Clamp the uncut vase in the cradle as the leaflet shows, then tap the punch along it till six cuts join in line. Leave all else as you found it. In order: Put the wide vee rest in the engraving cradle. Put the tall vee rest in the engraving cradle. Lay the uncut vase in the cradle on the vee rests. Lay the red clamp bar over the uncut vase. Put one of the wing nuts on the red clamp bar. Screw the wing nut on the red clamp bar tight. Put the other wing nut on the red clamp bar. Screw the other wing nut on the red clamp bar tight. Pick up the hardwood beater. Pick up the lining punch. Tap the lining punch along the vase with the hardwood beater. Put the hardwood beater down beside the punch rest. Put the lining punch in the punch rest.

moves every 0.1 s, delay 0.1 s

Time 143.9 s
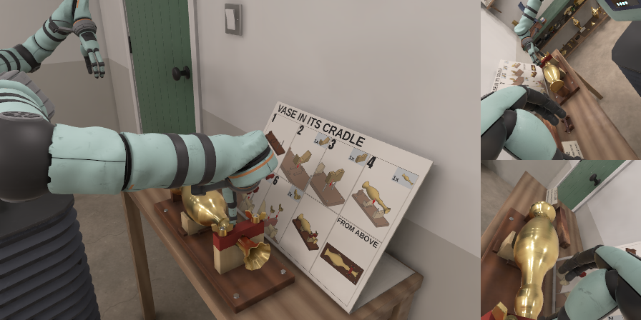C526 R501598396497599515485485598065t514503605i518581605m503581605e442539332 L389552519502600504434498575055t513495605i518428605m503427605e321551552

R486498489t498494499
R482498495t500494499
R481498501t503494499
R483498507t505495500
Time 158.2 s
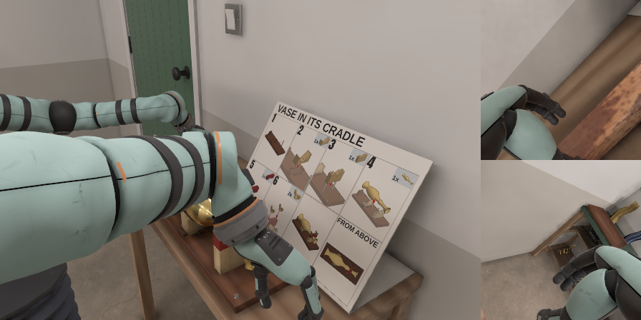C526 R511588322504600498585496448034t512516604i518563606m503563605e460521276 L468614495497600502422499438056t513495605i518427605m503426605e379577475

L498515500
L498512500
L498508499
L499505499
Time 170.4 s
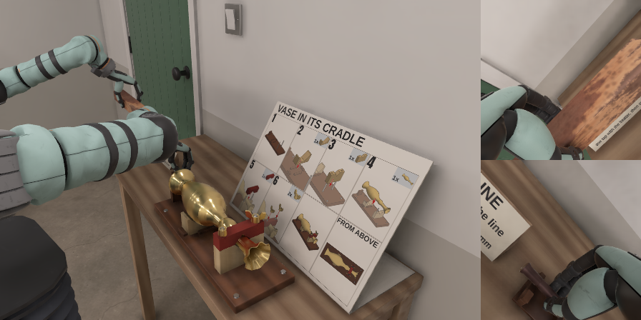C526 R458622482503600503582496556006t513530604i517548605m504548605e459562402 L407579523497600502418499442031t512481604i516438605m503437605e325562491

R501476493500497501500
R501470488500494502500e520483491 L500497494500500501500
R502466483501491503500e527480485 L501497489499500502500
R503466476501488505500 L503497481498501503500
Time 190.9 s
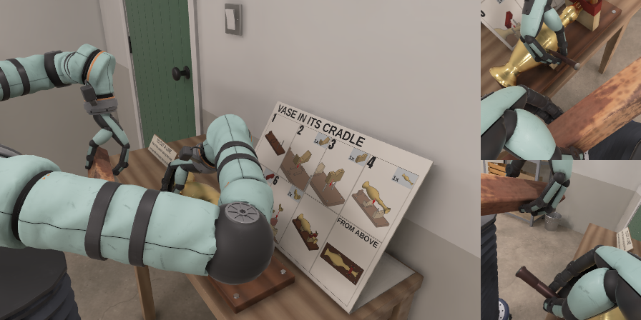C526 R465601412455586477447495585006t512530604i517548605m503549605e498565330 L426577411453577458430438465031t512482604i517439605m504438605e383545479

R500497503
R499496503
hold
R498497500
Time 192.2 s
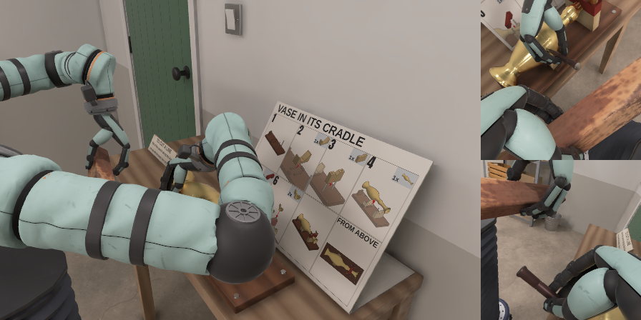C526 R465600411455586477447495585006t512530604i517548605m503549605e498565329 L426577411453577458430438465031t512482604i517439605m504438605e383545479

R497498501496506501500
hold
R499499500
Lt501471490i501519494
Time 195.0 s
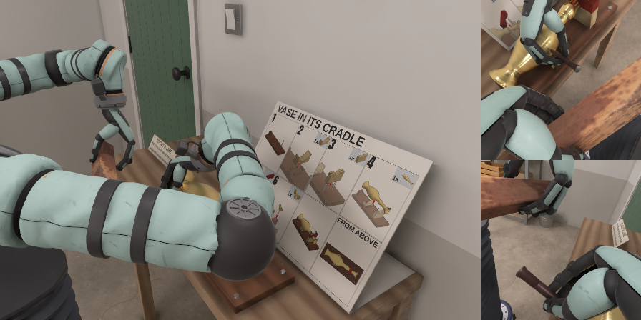C526 R465601412452584475454500589006t512530604i517548605m503548605e498564330 L428575414446574459431434470032t513482604i519439605m503438605e383544479

hold
hold
R499499500 L499498501
R500500501 L499498502
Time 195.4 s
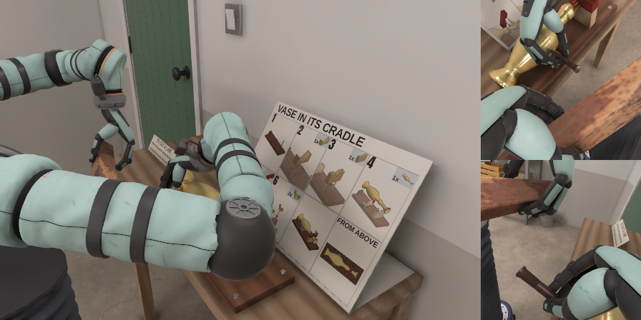C526 R464600412452584475454500589006t512530604i517548605m503548605e498564330 L428575414446574459432434470031t513482604i519439605m503438605e383544479

R500500501
R500500501
R500500501
R500500501
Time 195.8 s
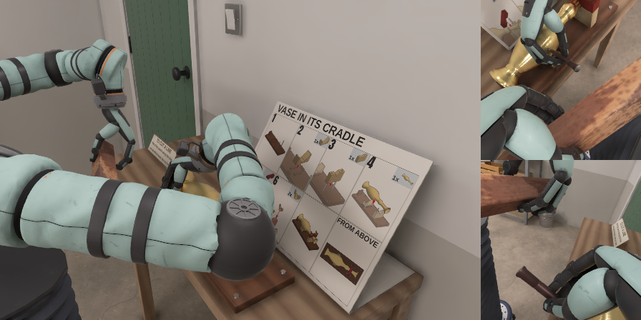C526 R465601412452584475454500589006t512530604i517548605m503548605e498564330 L428575414446574459432433470031t513482604i519439605m503438605e383544479

R500499501
hold
hold
R498498499
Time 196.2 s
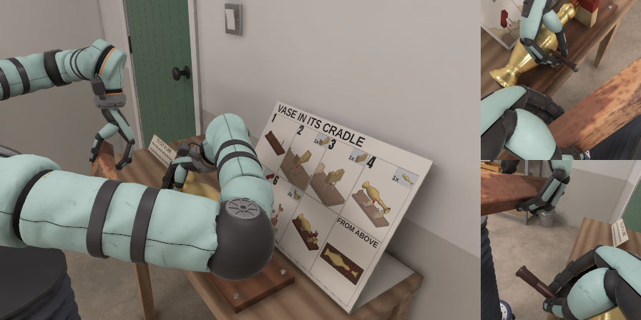C526 R465601412452584475454500589006t512530604i517548605m503548605e498564331 L428575414446574459431434470031t513482604i519439605m503438605e383544479

R497497498
hold
R498497499
R498497499
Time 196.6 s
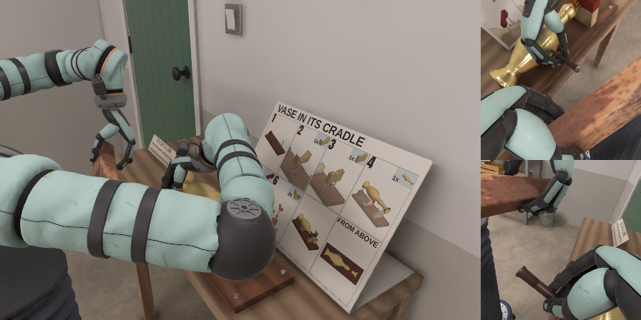C526 R465601412452584475454500589006t512530604i517548605m503548605e498564330 L428575414446574459432433470031t513482604i519439605m503438605e383544479

hold
hold
R500499500
R500499501
R500499501 L499498500
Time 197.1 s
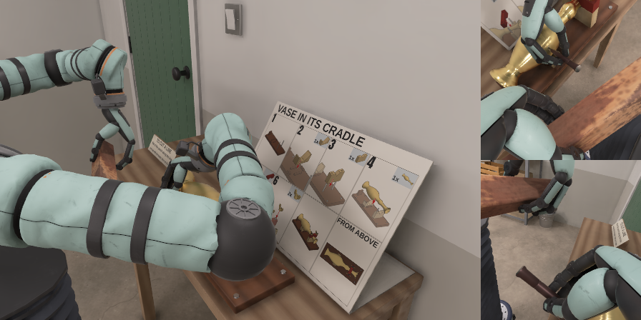C526 R465601412452584475454500589006t512530604i517548605m503548605e498564330 L428575414446574459432433470031t513482604i519439605m503438605e383544479

R500500501
R500499501
hold
R500499500t501512496m501495498
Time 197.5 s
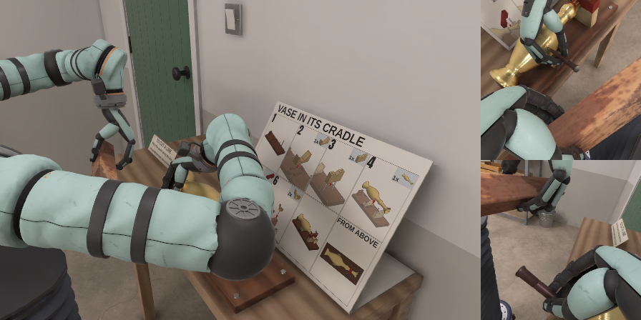C526 R465601412452584475454500589006t513530604i517548605m503548605e498564330 L428575414446574459431434470031t513482604i519439605m503438605e383544479

hold
L505503503503498498500
L531528519516489486500
L549544530524483477500e509525493
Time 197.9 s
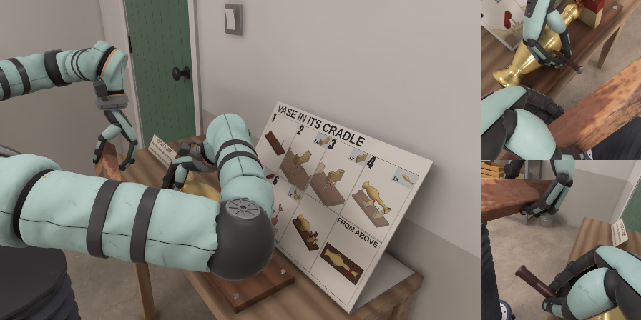C526 R465601412452584475454500589006t513529604i517548605m504548605e498564330 L431578416451578461430438464031t513483604i519439605m503438605e383544479

L506506506504497495500e500509500
R499498500 L456462477481513517500t509470490i498516495e489485508
R497497499 L458463478482513516500
R495496498 L483483491
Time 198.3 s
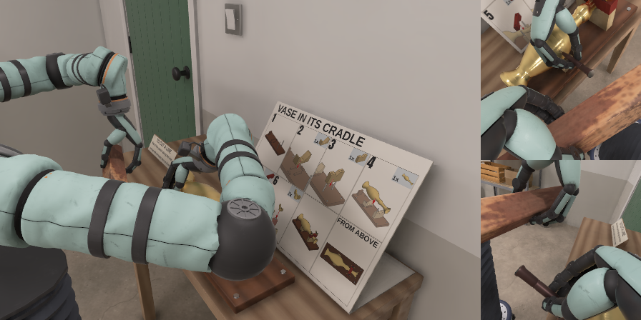C526 R466601412452584475454500589006t513529604i517548605m504548605e498564330 L429577416450577460430437466032t514483605i518439605m503438605e383546479

R496497499 L497495498498501502500
R497497500 L499498500t501470490i500519495m501509498
hold
R497498500
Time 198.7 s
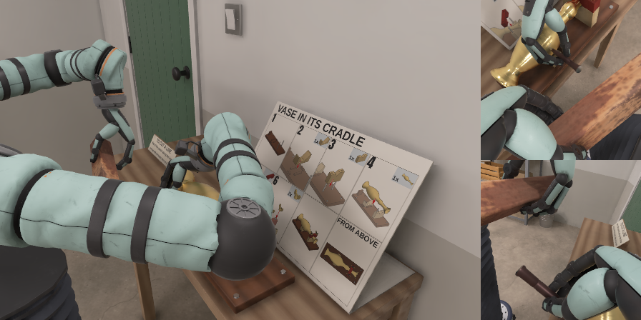C526 R464601412452584475454500589006t513529604i517548605m504548605e498564330 L428576415446574459431434470031t516482605i518439605m503438605e382544479

Lt500472490i499520494m500510497
hold
hold
R500499501 L496502503499500496500
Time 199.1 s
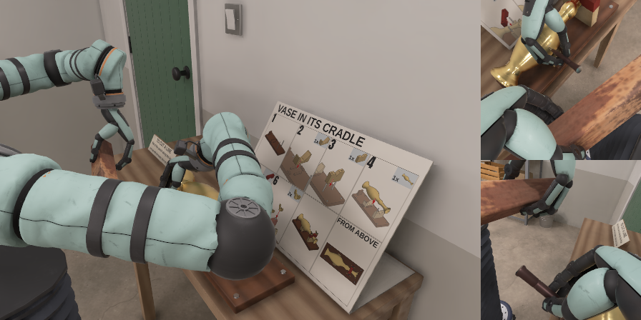C526 R464601412452584475454500589006t513529604i517548605m504548605e498564330 L427576415446574459432434470031t515482604i518438605m503437605e382544479

R501501503 L493505505497500492500
R501501503 L494503504498500493500
R501499501 L497499502t500472490
hold
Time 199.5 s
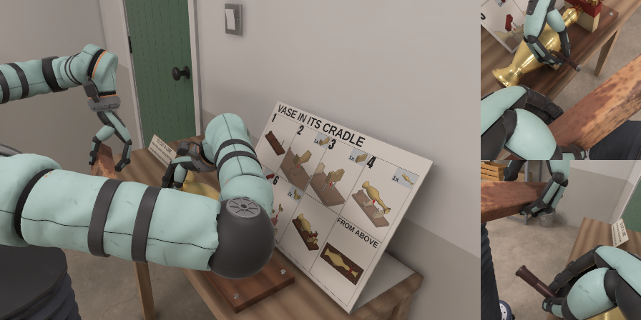C526 R465601413452584475454500589006t513529604i517548605m504548605e498565331 L426578417453577457426439472031t515482604i517438605m503437605e378549482

R500499499
hold
hold
R498498500t499512496
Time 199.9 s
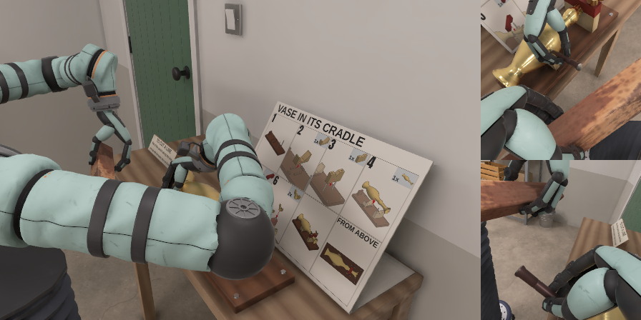C526 R465601413452584475454500589006t513529604i517548605m504548605e498565331 L426578416453577457426439471031t514481604i517438605m503437605e378549482

R497497499
R497497498 Lt500472490m501511496
hold
R498498499
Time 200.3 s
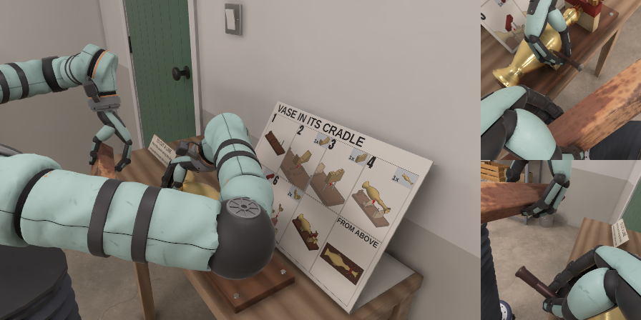C526 R465601412452584475454500589006t513529604i517548605m504548605e498564331 L426578416453577457426439472031t513481604i518438605m503437605e378549482

R498498499
hold
hold
R500499501 L500497499
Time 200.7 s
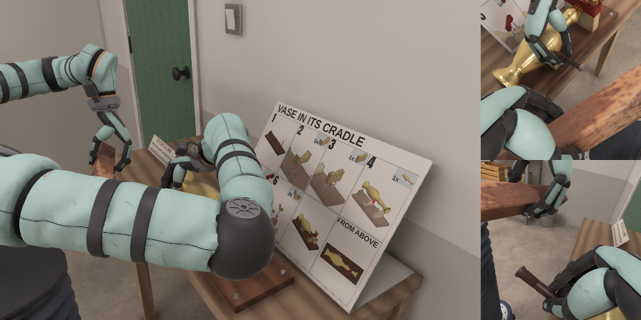C526 R465601412452584475454500589006t513529604i517548605m504548605e498564330 L426578416453577457426439472031t512481604i518438605m503436605e378549482

R501500501 L502496498
R501500501
hold
hold
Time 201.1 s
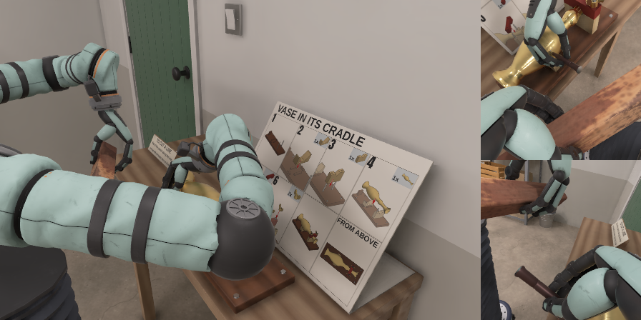C526 R465601413452584475454500589006t513529604i517548605m504548605e498565331 L427577416453577457426439472031t512481604i518438605m503436605e379548482

hold
L534525518514487486500e507516495
L558543530524479476500e513527490
L510506508504496495500
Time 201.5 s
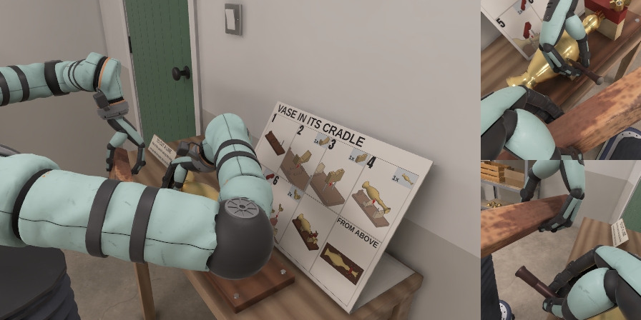C526 R465601413452584475454500589006t513529604i517548605m504548605e498565331 L436586420468588464424454455031t511482604i518439605m503437605e380551481

L454464482482515517500t509471491i499517495
R497497499 L455465482484514515500
R496496498 L482484494493506506500t509470490
R498496496
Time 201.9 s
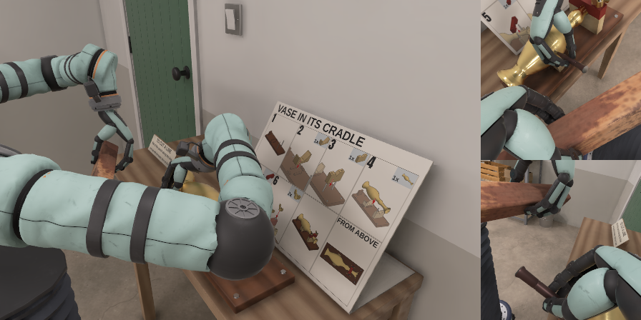C526 R465601412452584475454500589006t513529604i517548605m504548605e498564331 L426577417454578457426440471032t511483604i517440605m504438605e378548483

R500497495 L500498499
R500498496
Lt502471490i500519494
hold
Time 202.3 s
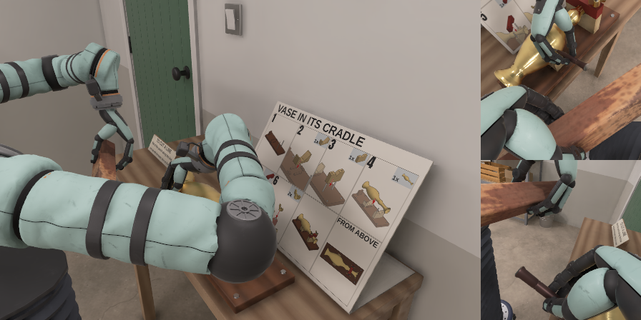C526 R465601411452584475454500589006t513529604i517548605m504548605e498564329 L427577417453577457426439472031t514482605i517439605m504438605e378548483

hold
R500499501 L500499497497497499500
R502500502 L501500494495494497500
R502500502 L500500495496496498500e497513501
